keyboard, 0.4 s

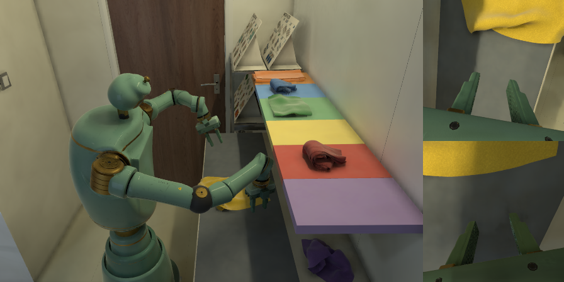R 165 862 978, -2 100 0, 91 2 41, 45. L -1 750 1335, 39 91 -15, -91 41 7, 40. Base. Camera 1767, -2 49 87, 100 3 0

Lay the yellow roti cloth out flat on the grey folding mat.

B 33 86 0.1
